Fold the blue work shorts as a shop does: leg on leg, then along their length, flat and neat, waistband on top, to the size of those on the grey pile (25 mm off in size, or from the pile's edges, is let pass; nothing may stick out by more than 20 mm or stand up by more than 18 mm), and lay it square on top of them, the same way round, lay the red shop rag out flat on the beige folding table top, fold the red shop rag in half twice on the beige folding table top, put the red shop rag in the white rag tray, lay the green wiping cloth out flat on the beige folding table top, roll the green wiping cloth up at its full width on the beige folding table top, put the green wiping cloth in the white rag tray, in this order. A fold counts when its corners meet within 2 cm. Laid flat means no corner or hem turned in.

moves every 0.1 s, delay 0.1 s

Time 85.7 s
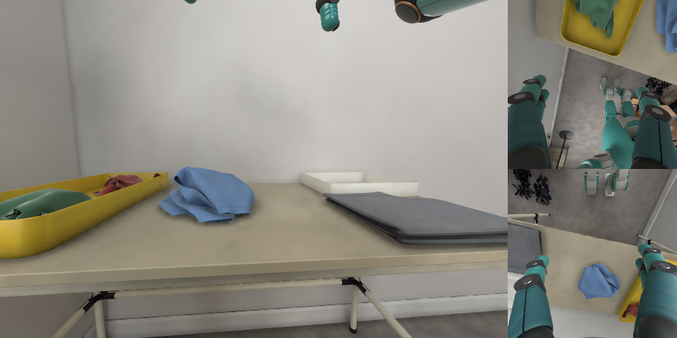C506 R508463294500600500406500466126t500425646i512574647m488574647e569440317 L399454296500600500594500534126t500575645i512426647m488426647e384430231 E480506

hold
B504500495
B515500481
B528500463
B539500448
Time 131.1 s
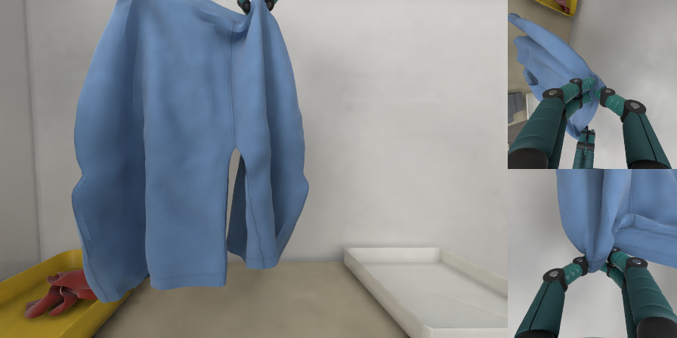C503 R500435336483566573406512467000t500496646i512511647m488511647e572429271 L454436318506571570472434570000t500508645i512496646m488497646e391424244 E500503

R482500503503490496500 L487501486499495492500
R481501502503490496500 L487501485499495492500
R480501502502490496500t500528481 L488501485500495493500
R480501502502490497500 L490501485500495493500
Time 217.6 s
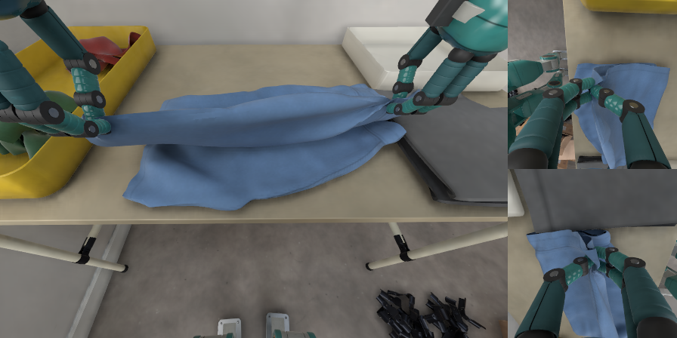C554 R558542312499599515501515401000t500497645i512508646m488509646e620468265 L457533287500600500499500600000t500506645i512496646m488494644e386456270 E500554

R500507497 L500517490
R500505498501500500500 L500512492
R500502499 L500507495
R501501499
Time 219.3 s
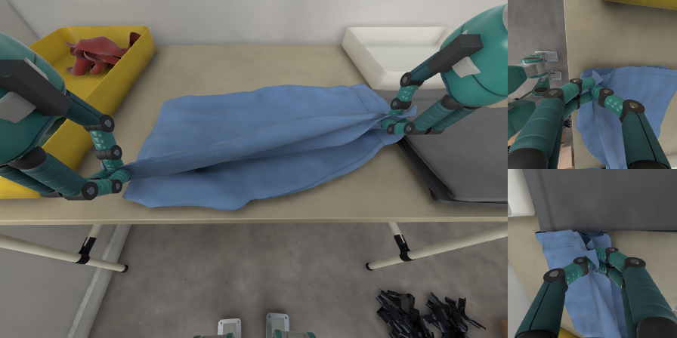C555 R556548313499591541501541409000t500497645i512508646m488509646e623474263 L456547285499598520499480598000t500506645i512496646m488494644e384468275 E500554

R500505498512500500500 L501510496510500500500
R499504499510500500500 L507509496508501499500e515495514
R499504500507500500500 L510507495505501498500e533464530
R500502500505500500500 L500503499504500500500e543442532
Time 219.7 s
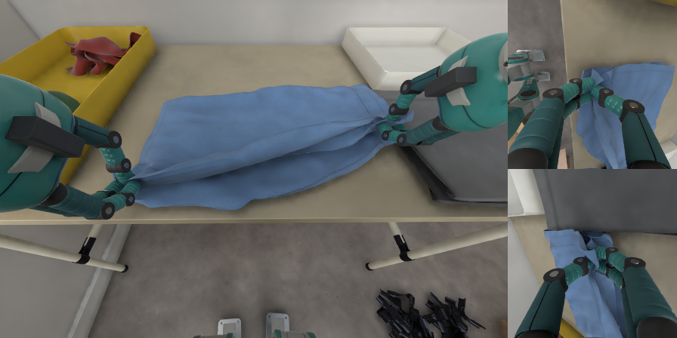C554 R556550312499583555501555417000t500497645i512508646m488509646e624479259 L458551283501595532499468595000t500506645i512496646m488494644e388470277 E500554

R501502500504500500500 L494503500503499502500e545447525
R500503499504500500500 L496504499502499501500e545463520
R500503499504500500500e500503499 L496505499503499501500e545472516
R500505499506500500500 L496507498505499501500e548485515
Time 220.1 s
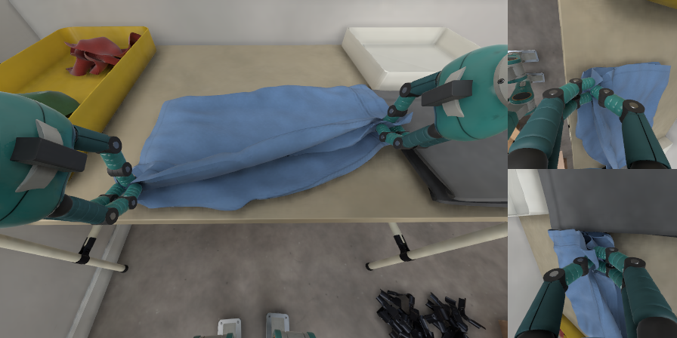C555 R555551312499580560501560420000t500497645i512508646m488509646e624482258 L457553283500593538499462593000t500506645i512496646m488494644e407450289 E500554

R500505500509500500500 L499509498507500501500e549496513
R500508497508500500500 L500511497506500501500e533511510
R500504499507500500500 L500507498506500500500
R499503500504500500500 L499506498
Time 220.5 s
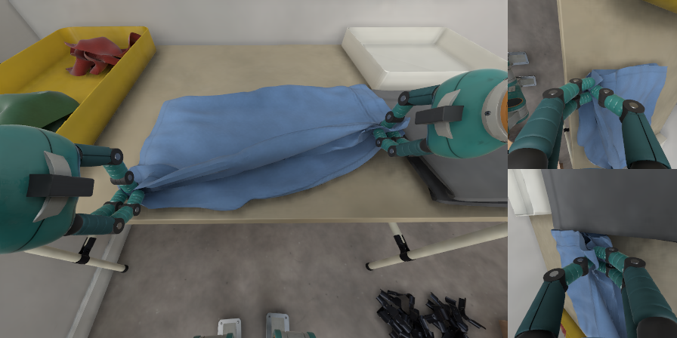C555 R555553312499572569501569428000t500497645i512508646m488509646e624486256 L456556283499589546500454589000t500506645i512496646m488494644e425448294 E500554

hold
hold
hold
L500500500
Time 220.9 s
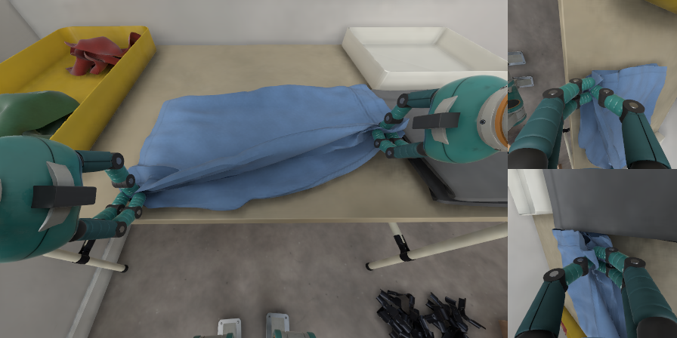C555 R555554312499571571501571429000t500497645i512508646m488509646e624487255 L456557282499588548499452588000t500506644i512496646m488494644e425451295 E500554

hold
Rt500527482 Lt500475483i500521488
R501499499t500517489i500487493m500485493 Lt500484490i500513493m500509496e495503499
Rt500497497i500502498m500501498 L500499499t500502497i500496498m500495500e498501499
R500499499t500482500i500513500m500512500 L501499498500500499500t500515501i500485501m500486503e525490502
R500499498t500479501i500515501m500515501 L500498499501500499500t500517502i500482501m500484503e550479503
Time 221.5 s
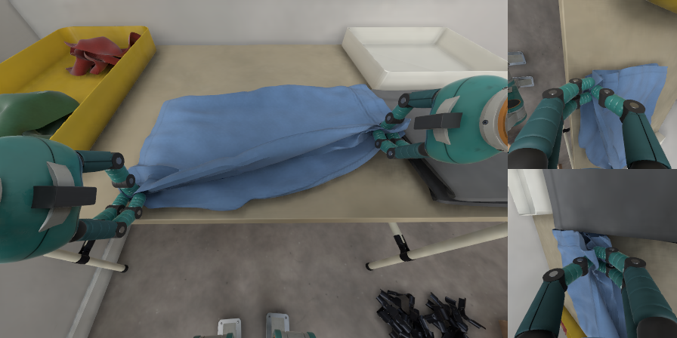C555 R555553312499571571501571429000t500496645i512508646m488509646e624487255 L456557282499588548499452588000t500507644i512495646m488494644e425451294 E500554

Rt500481501i500515501m500515501 L500498500t500517502i500484501m500487502e542484501
R500499498t500492501i500507501m500507501 Lt500507501i500493500m500494501
Ri500502500m500501500 Lt500501500m500498500e508498499
R499499500t500501500 Li500501500
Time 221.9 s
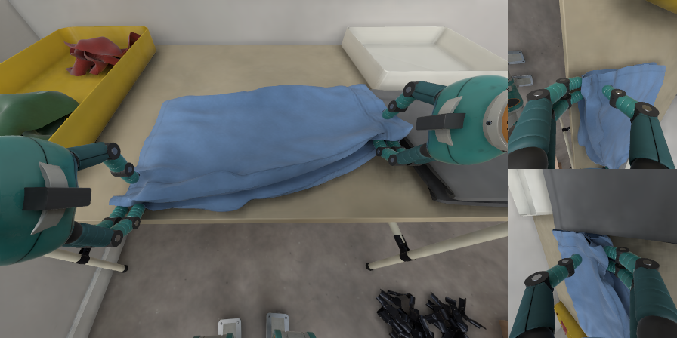C555 R555553311499571571501571429031t500475645i512523646m488524647e624487255 L456556282500588548499452587028t500524645i512478646m488479647e439445295 E500554

R500500500499501501500
hold
R500500501500500500500
hold
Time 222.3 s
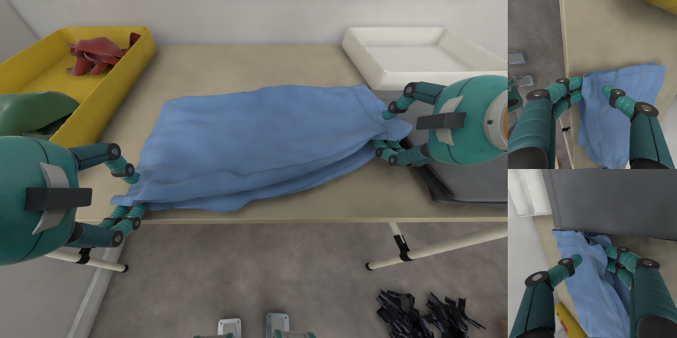C555 R555553311499571570500570429029t500476645i512523646m488523647e624487255 L456556282500587548499452587027t500523645i512479646m488479647e441445295 E500554

R500500500
hold
R500500499 L500499499499500500500
R500499496 L499499498496500500500
R500499494499500500500 L498498497492500501500e487484497
R500499493498500500500 L497496497488500501500e478479495
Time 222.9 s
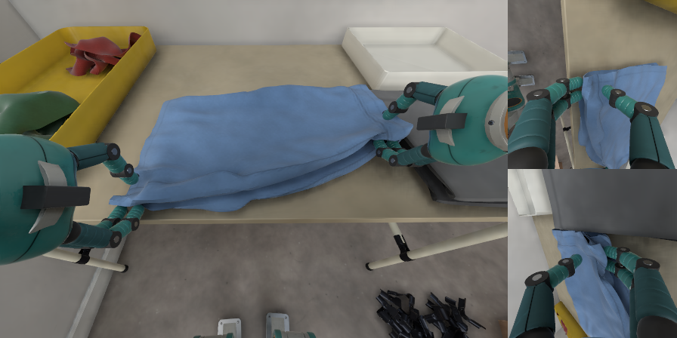C554 R557552306499571570500570429029t500476645i512523646m488523647e627486251 L458555277500589546499454589027t500523645i512479646m488479647e442442291 E500554

R500498491497500500500 L496494497486500500500e474475492
R500498490497499500500 L494493498485500500500e476473489
R499493490495499500500 L492489500485500500500e477469486
R498489488490500500500 L489487500485500500500e473472484
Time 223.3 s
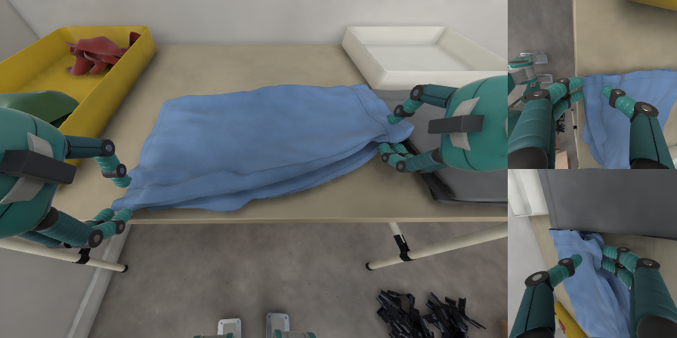C554 R557551303499573568501568427029t500476645i512523646m488523647e628484250 L456552276499596528499472596027t500522645i512479646m488479647e432431287 E500554

R497482489487500500500 L487484501486500500500e469475482
R495477491485500500500 L487480502486500500500e470476479
R494477492485500499500 L491479503488500499500e476479481
R494479494487500499500 L497480504493500499500e487482485
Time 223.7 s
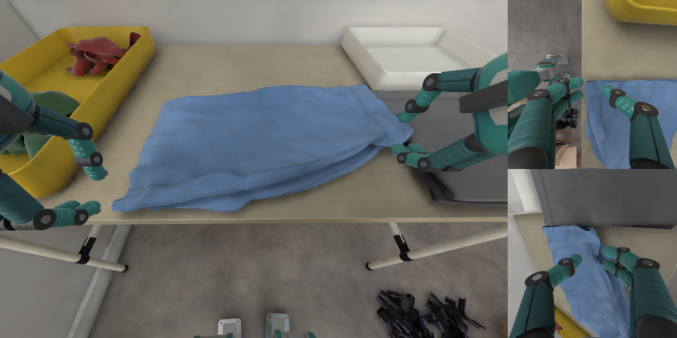C554 R556544297499585553501553415029t500476645i512523646m488523647e628476254 L451545276499600506499494600027t500522645i512479646m488479647e419420279 E500554

R493483496488500500500 L500482507e492487489
R492481498489500500500 L501480512e489489487
R490483497489500500500 L501483515e484496489
R489483498490500500500 L501482519e479502490
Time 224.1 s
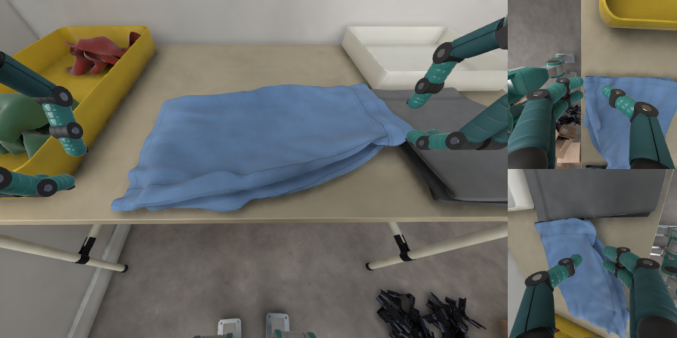C555 R551537299499593537501537407029t500476645i512523646m488523647e623469263 L449538283500600500499500600027t500522645i512479646m488479647e411415277 E500554

R488486498489500500500 L501484523e477509493
R487487499489501500500 L503483528e479512496
R486485500490500500500 L505481532e484512498
R486488498489500500500 L506486532e491516504
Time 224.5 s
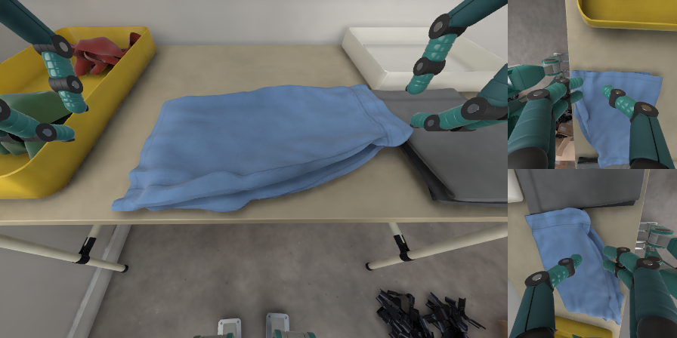C555 R546530298499598522500522402029t500476645i512523646m488523647e618465269 L450530294500600501499499600027t500522645i512479646m488479647e402417273 E500554

R485486500491500500500 L508484535
R485490500491500500500 L510486535
R486494499491500500500 L511490531
R489495501494500500500 L510492526
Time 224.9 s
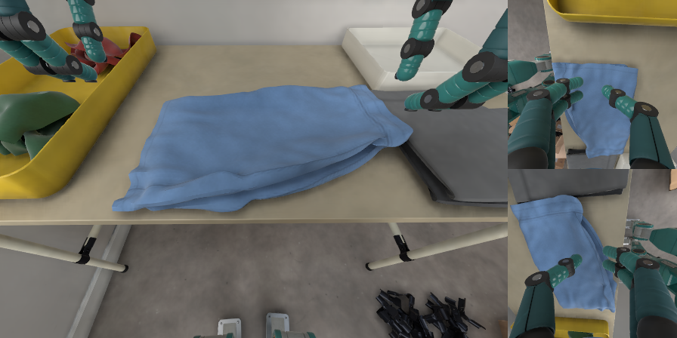C555 R539525297499600507501507400029t500476645i512523646m488523647e612464275 L453523308500600500499500600027t500522645i512479646m488479647e401422276 E500554

R492496501496500500500 L507494517
L503497507
hold
L500500500
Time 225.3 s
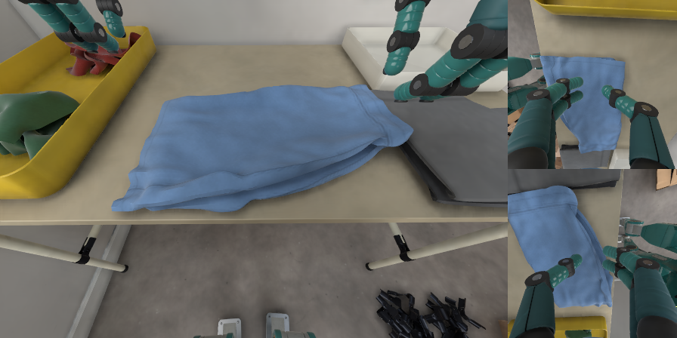C554 R537522293499600500501500400029t500476645i512523646m488523647e610462275 L458519312500600500499500600027t500522645i512479646m488479647e407421274 E500554

hold
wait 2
R501501500
R501501501
hold
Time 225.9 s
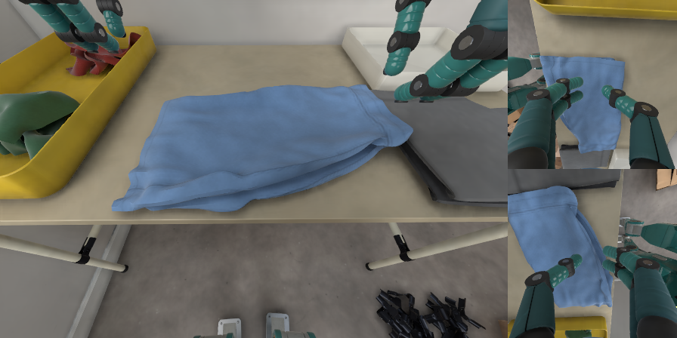C555 R536523297499600500501500400029t500476645i512523646m488523647e608464279 L456520316500600500499500600027t500522645i512479646m488479647e405423279 E500554

hold
hold
R492500498t500501500i500499500m500498500
R484501497t500506499i500495499m500495499
